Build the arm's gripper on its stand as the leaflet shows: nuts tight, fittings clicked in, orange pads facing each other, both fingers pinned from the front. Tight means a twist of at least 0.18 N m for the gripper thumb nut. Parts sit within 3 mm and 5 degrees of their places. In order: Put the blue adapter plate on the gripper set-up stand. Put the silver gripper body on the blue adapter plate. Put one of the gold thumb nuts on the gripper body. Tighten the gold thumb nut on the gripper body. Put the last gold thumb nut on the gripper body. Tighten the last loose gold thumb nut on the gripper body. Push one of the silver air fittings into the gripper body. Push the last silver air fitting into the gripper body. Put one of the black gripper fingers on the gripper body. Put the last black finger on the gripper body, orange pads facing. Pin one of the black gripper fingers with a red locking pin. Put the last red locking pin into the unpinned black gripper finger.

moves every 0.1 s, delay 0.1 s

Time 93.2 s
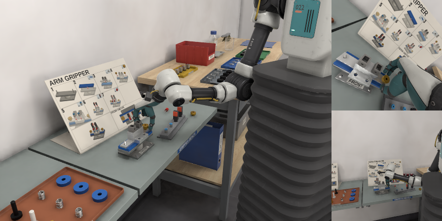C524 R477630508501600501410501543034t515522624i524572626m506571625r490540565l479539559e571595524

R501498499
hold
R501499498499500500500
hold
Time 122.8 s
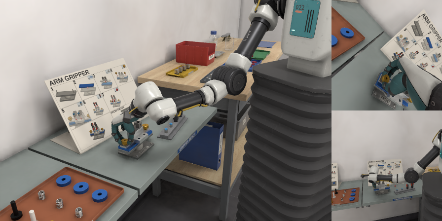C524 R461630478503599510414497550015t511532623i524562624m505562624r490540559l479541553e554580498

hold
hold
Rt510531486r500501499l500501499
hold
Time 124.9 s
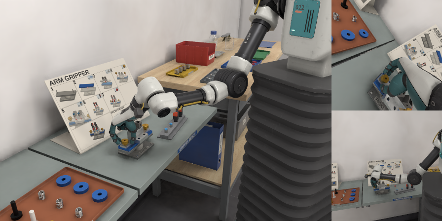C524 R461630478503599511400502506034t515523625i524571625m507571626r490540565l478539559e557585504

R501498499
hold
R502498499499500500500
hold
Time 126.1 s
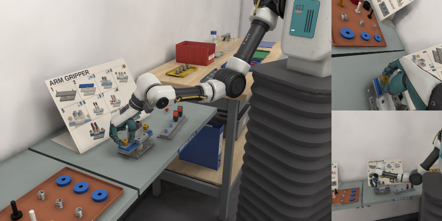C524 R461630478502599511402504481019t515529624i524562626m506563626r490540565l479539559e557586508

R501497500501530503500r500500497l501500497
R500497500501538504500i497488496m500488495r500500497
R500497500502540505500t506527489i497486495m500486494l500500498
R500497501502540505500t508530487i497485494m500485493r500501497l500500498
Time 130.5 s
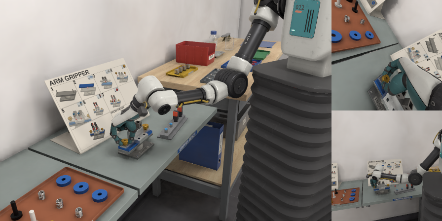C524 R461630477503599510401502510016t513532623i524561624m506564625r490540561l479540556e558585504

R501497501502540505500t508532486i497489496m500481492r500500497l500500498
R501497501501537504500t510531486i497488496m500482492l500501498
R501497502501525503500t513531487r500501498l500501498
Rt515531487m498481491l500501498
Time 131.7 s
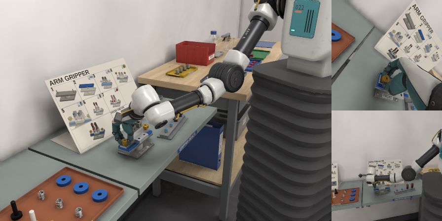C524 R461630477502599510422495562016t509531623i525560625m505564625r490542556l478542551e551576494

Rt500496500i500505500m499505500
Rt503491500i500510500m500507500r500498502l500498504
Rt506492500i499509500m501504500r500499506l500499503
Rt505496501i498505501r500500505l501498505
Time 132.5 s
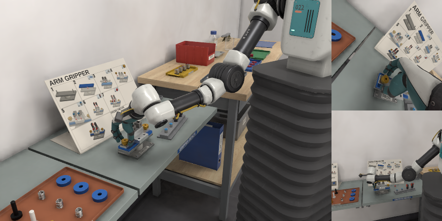C524 R461630478502599510420495559034t514522624i524571626m506571625r490540564l478540557e552577495

R501498500499460496500l501500501
R502498500499452495500l501500501
R501498500499451495500
R501497500499462497500
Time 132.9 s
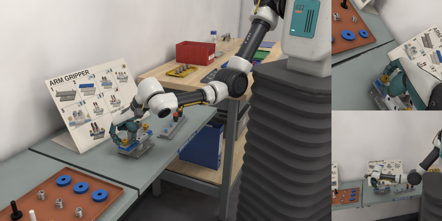C524 R461630478503599511400502506034t515522624i524571626m507571625r491540566l479540559e557584503

R501498499499482499500
R501498499
R501498499
Rt500501500i500498500m500499500
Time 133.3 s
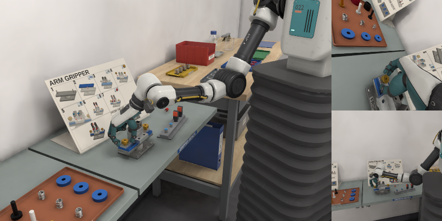C524 R461630478502599510402504480034t515522624i524571626m507571625r491540566l479540559e557586508

Rt500512500i500488500m500488500
R501499500i500488500
Rt501504499i500497499m500498499
Rt502515495i499494497m499495496r500501498l500500499
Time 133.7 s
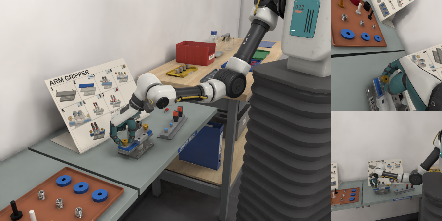C524 R461630478502599510402504481020t514528625i524563626m507563626r491540566l479540559e557586508

R501499500t503527489i498488495m499489494r500500497l500500497
R500498499500500501500t504533486i497484494m499486494
R500497499500510502500r500500497l500500498
R500497500500526503500t505533486i497483494m499486494r500500497l500501498
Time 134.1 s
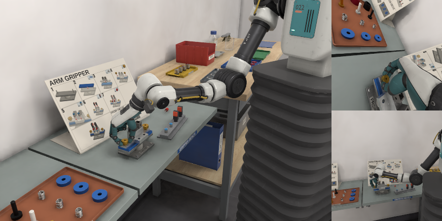C524 R461630478502599510402504482017t514531624i523562625m506562624r491540563l479540556e557586508

R500498500501536504500l501501498
R500498500501539504500i498484494r499500497l500501498
R500497500501540504500t511533486l500500498
R501497501501540504500t515532486i498487495m500484493r500501497l500500498
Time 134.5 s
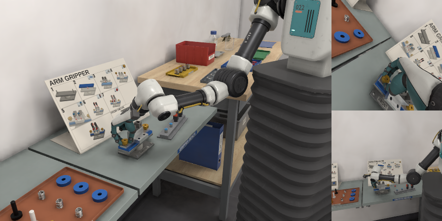C524 R461630477502600509405499532015t506532623i524559624m505563625r490540559l479541554e557583501

R501497501501530504500
R501497500501514502500t518532486l500501498
Rt518531487m500485493r499501499
hold
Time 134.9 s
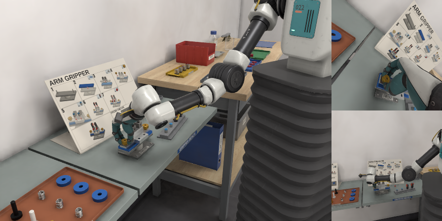C524 R461630477501599510421495562013t508532623i525558624m505563625r490541557l478541551e551577495

Rt516529488i496489496m500485493r500502499
R501497501500501500500
Rt515528488m500486493
Rt514527490i497490496m500487494
Rt507513496i498495498m501493497
Rt499500500i500501500m501500500
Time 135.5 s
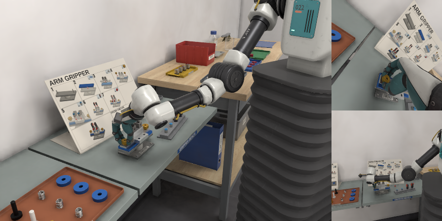C524 R461630477501599510422495562015t511532623i525559625m505563625r490543556l478542551e551576494

Rt499498500i500502500m500502500
Rt500496500i500504500m499504500
Rt502491500i500511500m499510500r500498502l500499502
Rt504491500i500512500m501507500r500499504l500499503
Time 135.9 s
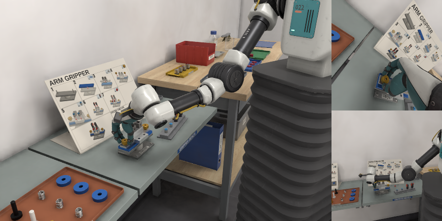C524 R461630478501599510422495562021t510528624i525562625m505566625r490543556l478542551e551576495

Rt504495501i499507501r500497505l501497504
Rm501500500r500499506l501499505
R501491499t501501500
R501478500t501501500r500501503l500500503
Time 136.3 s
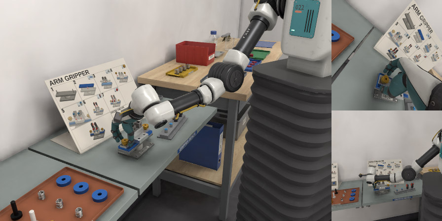C524 R461629478502599510422495562038t514520625i524573626m506573625r490540563l479539556e551576495

R502465501t501501500r500500502
R502457501l500500502
R502466500r500500501
R502483499
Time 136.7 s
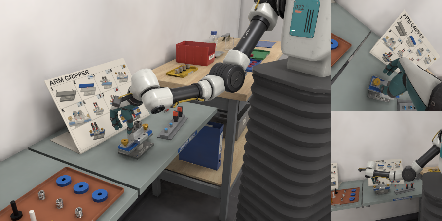C524 R461615478501600510422495562036t515521624i524572626m506572625r491540565l479539559e552576494

hold
hold
hold
R501498500t500499500i499502500m500499499
Rt500491502i498511502m499488492
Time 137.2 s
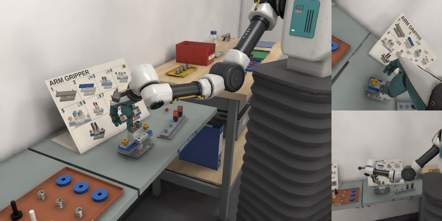C524 R461613478502599510422495562036t515521624i524572626m506572625r490540566l479539560e551576494

Rt500479501i496522501m499478478
Rt500473499i495527498m500475461
Rt500477497i494521496m501487463
Rm501497478
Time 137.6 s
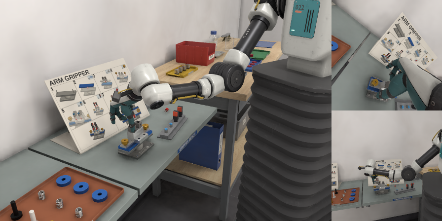C524 R461613478502599510422495562061t515497625i519599626m505545591r490540566l479539560e551576494

Rm501498492
Rm500498495
Rt500502500i499499500
R505497504500496500500t500511501i499488502m500500498
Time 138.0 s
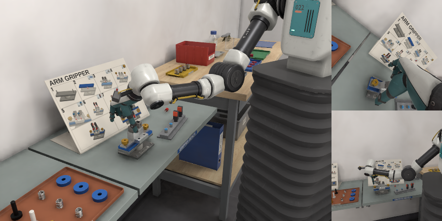C524 R461613478502599510422495562071t515489623i516606624m506543577r490540566l479539560e551576494

R511495510501491499500t500515501
R516494516502486498500t500514501i500486501
R519495520502483498500t500512500i500489500
R520497521502482498500t500513500i500490500
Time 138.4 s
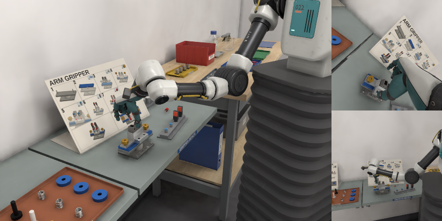C524 R465612483502599512413496550047t515505625i515590626m506543574r490540566l479539560e556581497

R520497521502483499500t500512500i500490500
R520496520503482499500t500511500i500489500
R520496520503482499500t500509500i500489500
R520497521503482498500t500498500i500498500
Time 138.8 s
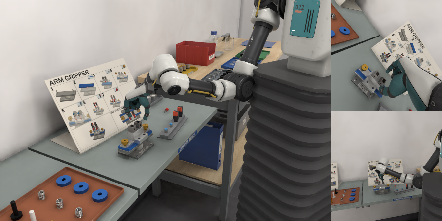C524 R473611492500599516403496525025t515520625i515576626m506543574r490540566l479539560e565590507

R520497521503482498500t501509498i501489498m500500498r500500499l500500499
R521497522503482499500t500504500i500495500m500501500r499500500l500499500
R521499522502483500500t501511498i501488498m500500499r500500499l500500499
R522502524503483499500t502521494i503478493m500500497r500500497l501500498
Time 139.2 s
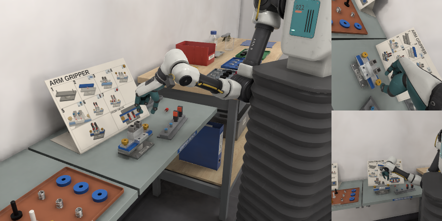C524 R481611502497598519400497499015t515526624i516568625m506544574r490540565l478539559e573595518

R522504525503482499500t500498500i500502500m500500501r500500501l501500501
R523506526503482500500t499491502
R524509528504483500500
R525511529504483500500i499505501
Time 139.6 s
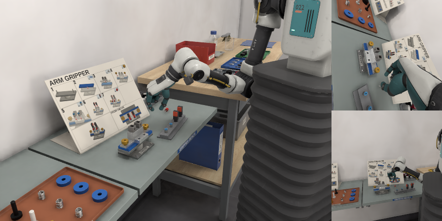C524 R490613513491597522404498473012t515528624i516566625m506544574r490540566l479539560e582598538

R525511529503483500500
R524513529503483500500
R522517527503484501500
R518522520502487501500
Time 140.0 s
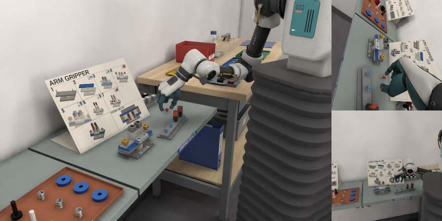C524 R500619526485596525414500449016t515525624i515568625m506544575r490540566l479539560e590590569

R511526511502492500500
R505521504501497500500
R501510500
hold
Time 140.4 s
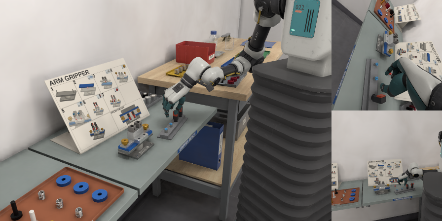C524 R504628531482595525419500441016t515525624i515568625m506544575r490540566l479539560e595583581

hold
R500499499
hold
R500502498
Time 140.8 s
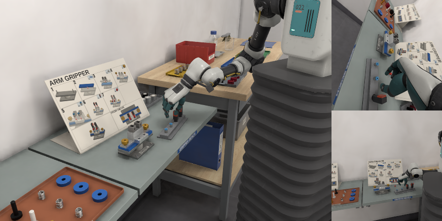C524 R504629531482595525419500441016t515525624i515568625m506544575r490540566l479539560e596583581

R498512498500499500500
R496522498
R497523498
R499518498
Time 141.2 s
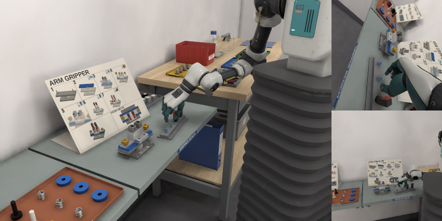C524 R503634531482595525420500440016t515525624i515568625m506544575r490540566l479539560e597585578

R500510499
hold
hold
hold
R500499498
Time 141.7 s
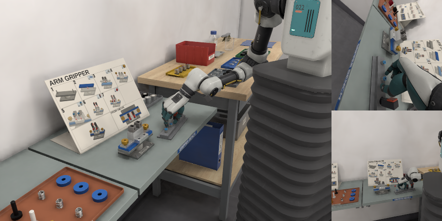C524 R503639531481595525420500440016t515525624i515568625m506544575r490540566l479539560e599587575

Rt500501500i500499500
Rt500505500i500491500
Ri500495500
Rt500504500i500495500
Rt500503500i500496500
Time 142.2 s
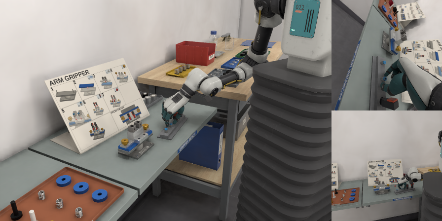C524 R503639531481595525420500440009t515529624i515563625m506544575r490540566l479539560e599587574

Rt500503500
Rt500504500i500498500
Rt500503499i501496499l500500499
Rt501510497i502488496m500500497r500500498l500500498
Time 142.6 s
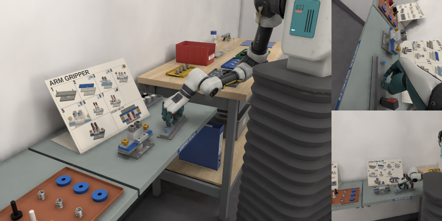C524 R503639531481595525420500440005t515532624i516560626m506544575r490540566l479539560e599587574

Rt501514495i503483494r500500497l500500497
Rt501513496i502486495m500500497r500500497l501500497
Rt501513496m500500497r500500497
Rm500500497r500500497l501501497
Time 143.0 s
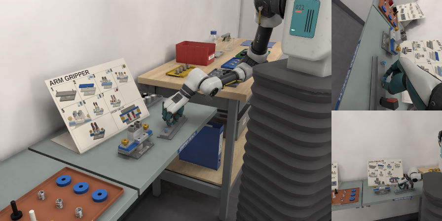C524 R503639531481595525420500440002t515534624i516557625m506544572r490540563l479539557e599587574

Rt501512497i502488496m500500497r500500497
Rt501511497i502489496m500500497r500500497l500500498
Rt501510497i502490497m500500497r500501497l500500498
Rt501508497i501492497m500500497l500500498
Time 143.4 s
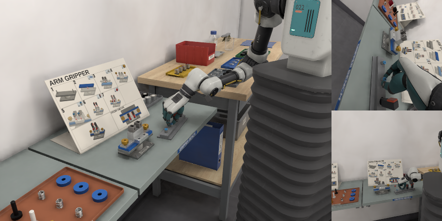C524 R503639531481595525420500440002t515534624i516557625m506544568r490540560l479540554e599587574

Rt501506498i501494498m500500497l500501498
R499500498t501504499i501495498m500501498r499501499l500501499
Rt501506498i501494498r499502500l500501500
Rt501508498i501492498r500502499l500501500
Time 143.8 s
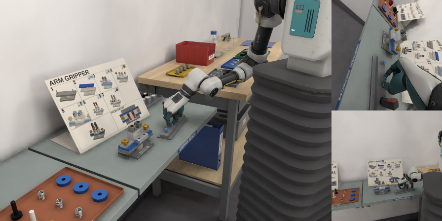C524 R503639531481595525420500440003t515533624i516557625m507544564r490541557l479541552e599587574

Rt501511497i501490497r500501499
Rt502512497i502489496m500500499
R500499499t502510497i502491496l500500499
R500496499t502508498i501492497
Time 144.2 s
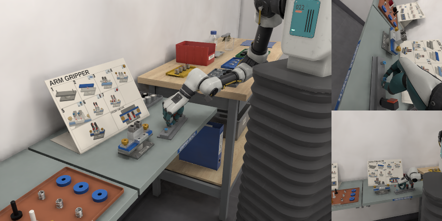C524 R502639531481595525420500440003t515533624i516557625m507545564r490543557l478541552e598587574

R500492499t502507498i501493498
R500486498t501509497i501491497
R499483496500499500500t501510497i502490497
R493479488500496500500
